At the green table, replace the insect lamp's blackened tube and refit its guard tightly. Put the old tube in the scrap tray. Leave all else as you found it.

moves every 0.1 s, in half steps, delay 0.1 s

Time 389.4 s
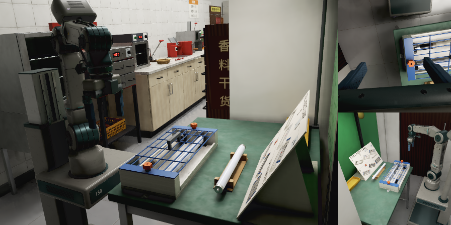C516 R450565451499600500549500587110e403505527

hold
R500496500
R500488500e500488500
R500478500e500476500
R500468500e500464500
R500458500e500460500
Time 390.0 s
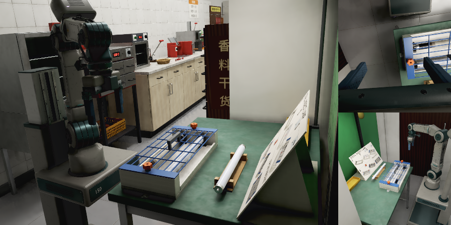C516 R450561451499600500549500587110e403501527

R500448500e500458500
R500448500e500458500
R500454500e500458500
R500458500e500458500
R500458500e500458500
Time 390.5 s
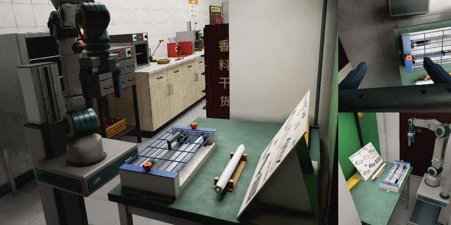C516 R450548451499600500549500587110e403489527

R500458500e500458500
R500460500e500458500
R500458500e500458500
R500460500e500458500
R500458500e500458500
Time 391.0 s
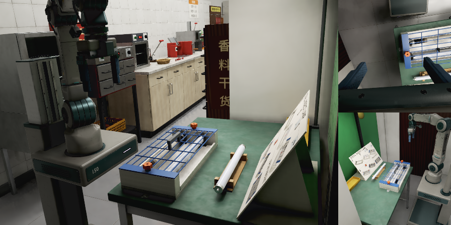C516 R450537451499600500549500587110e403478527

R500458500e500458500
R498458499e500458500
R498460499e500458500
R500460500e500458500
R502460501e500458500
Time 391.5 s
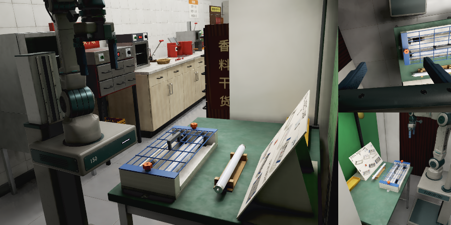C516 R450527451499600500549500587110e403469527

R500458500e500458500
R500458500e500458500
R500462500e500458500
R500474500e500460500
R500486500e500476500
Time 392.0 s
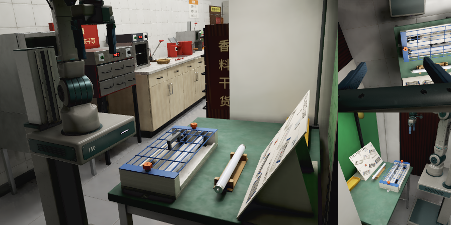C516 R450516451499600500549500587110e403456527

hold
hold
hold
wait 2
B500500501
B500500506
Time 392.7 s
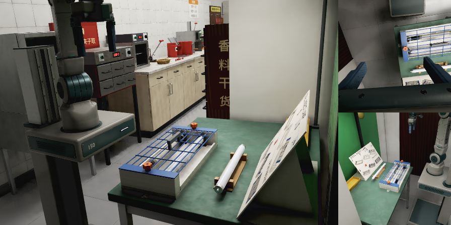C516 R450516451499600500549500587110e403455527

B500500513
B500500522
B500500528
B500500535
B500500540
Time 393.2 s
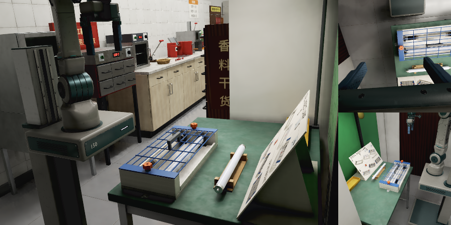C516 R457516456499600500542500591110e404455528

B500500547
R502500501 B500500552
B500500558
B500500563
B500500568
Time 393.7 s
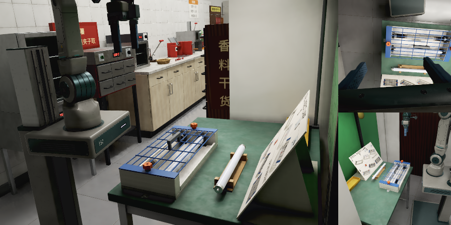C516 R471516471499600500523500597110e405455530

B500500572
B500500576
B500500579
B500500582
B500500585
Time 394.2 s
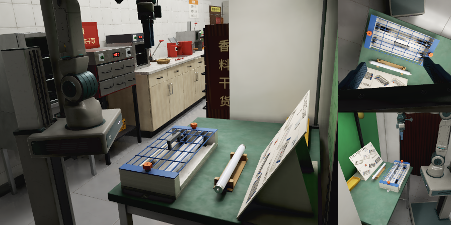C516 R484516493499600500499500600110e406455534

B500500587
R499500502 B500500589
B500500589
B500500589
B500500588
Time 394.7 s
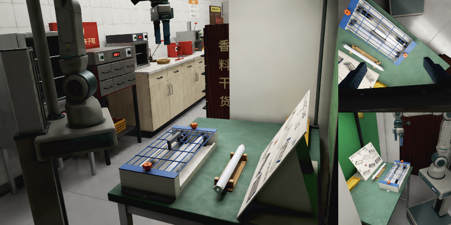C516 R493516528499600500464500593110e406455540

B500500588
B500500586
B500500584
B500500581
B500500578
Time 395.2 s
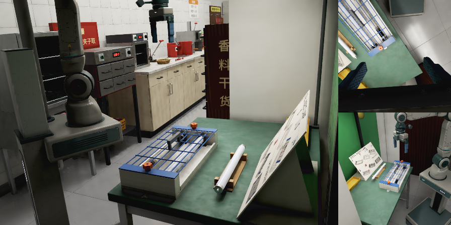C516 R491516560499600499438500578110e403455544

B500500574
B500500569
B500500565
R501500498 B500500560
B500500554
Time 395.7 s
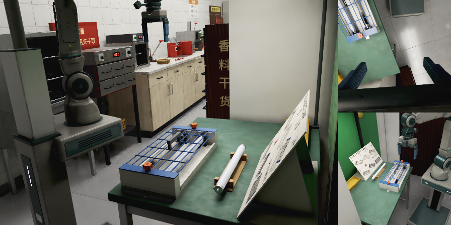C516 R482516584500600499420500560110e401455547

B500500548
B500500542
B500500536
B500500529
B500500522
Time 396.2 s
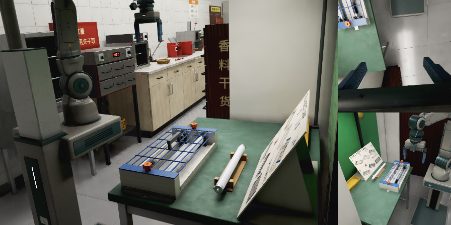C516 R474516597500600499412500548110e399455549

R503500499 B500500516
B500500509
B503500503
B512500501
B525500502
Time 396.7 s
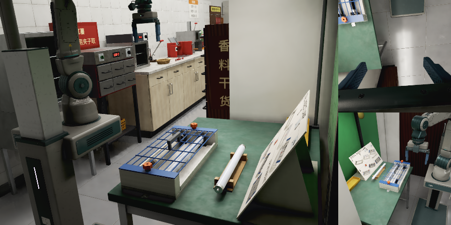C516 R472516600500600500411500545110e399455551

B539500503
B551500505
R501500503 B558500506
B562500507
B562500507
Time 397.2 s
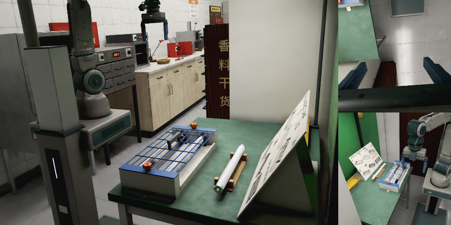C516 R483516626500600499410500543110e411455575

B559501508
B552501507
B542500504
B529500500
B515500501
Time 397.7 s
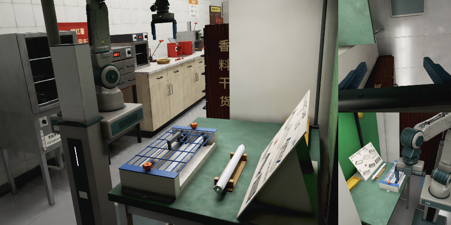C516 R493516650500600499409500542110e421455597

B504500498
B500500491
B501500481
B504500472
R502500501 B506500463
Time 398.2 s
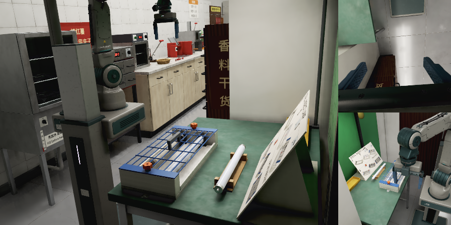C516 R496516648500600499411500546110e422455599

R501500498 B507500456
B508500448
B508500442
B509500436
R501500498 B510499430
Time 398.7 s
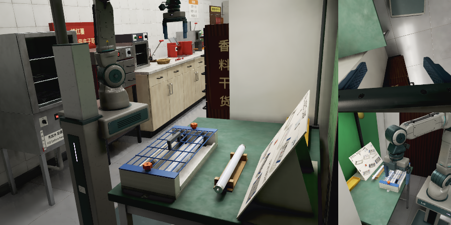C516 R509516634500600499421500562110e427455600

B512499425
B512499421
B512499418
B512499415
B513499414
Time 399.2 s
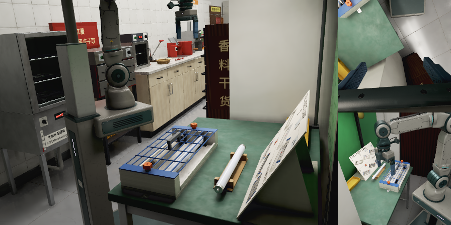C516 R522516610499600500442500582110e434455601

B513499414
B513499414
B513499415
B512499417
B512499421
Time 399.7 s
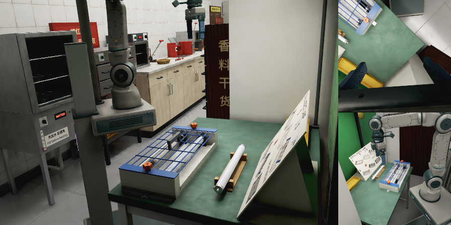C516 R529516584499600500467500594110e441455600

B511499425
B511499430
B509499435
B509499442
B508499450
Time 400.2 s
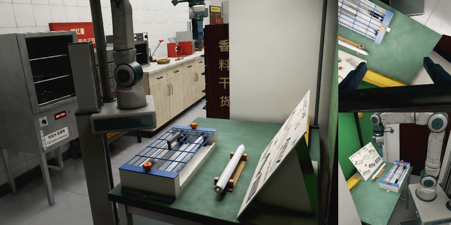C516 R527516557499600500494500600110e448455596

B507499457
R502500501 B505500465
B504500473
B502500482
B501500490
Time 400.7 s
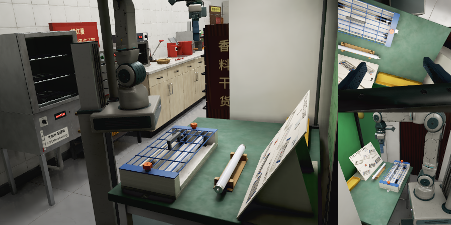C516 R525516546499600500506500600110e450455594

R499500502
hold
hold
hold
R498530499500544500460
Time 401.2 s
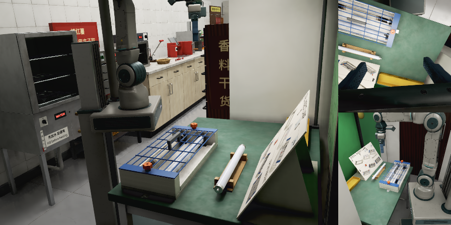C516 R525516546499600500507500600110e450455594

R496562500500588500460
R494578500500608500460
R494576500500610500470
R492576499501610498500
R494576500501610498500
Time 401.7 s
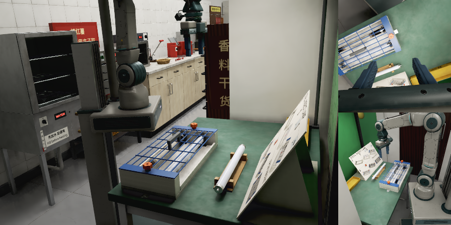C516 R523534546499600500583500556050e451455594

R494574500500610500500
R494574498500610500500
R494576498500610500500
R494576500501610498500
R492574499501610498500
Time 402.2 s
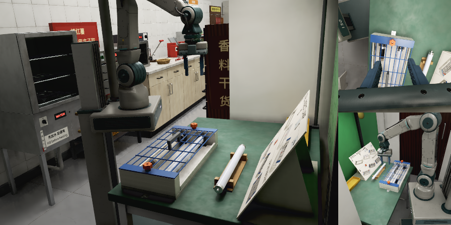C516 R521555546500600500592500461050e456456591

R492574499500610500500
R492574499500610500500
R494576500500610500500
R494576500500610500500
R496576499500610500500
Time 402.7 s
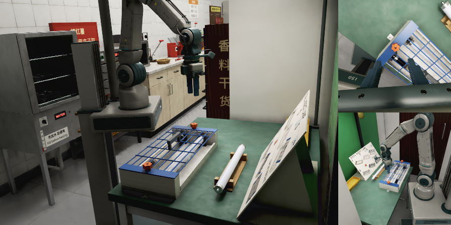C516 R519575546500600500516501401050e466457585

R498574499500610500500
R497570501500604500500
R497550501500574500500
R500528500498540499500e528508500
R500510500498516499500e514504508
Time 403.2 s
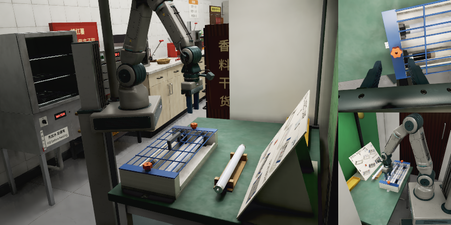C516 R518590546500600500444500417050e477461581

hold
hold
hold
hold
R501534496501500498492e532512489
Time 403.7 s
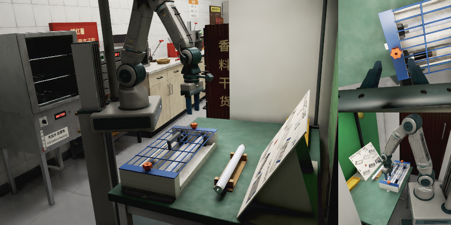C516 R518590546499600500443500418050e478461582

R501564492e564526480
R499566491e565530480
R500548496e547524488
R498534499e533518491
R500526500500500500495e526514493
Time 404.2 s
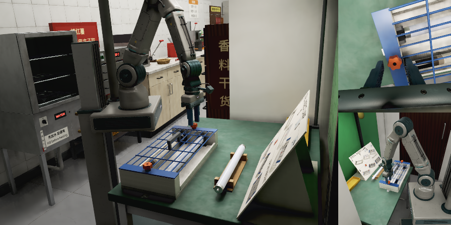C516 R518604545500600500442500418042e492467578

R501516498
R500506500
hold
hold
R500500500500500500484
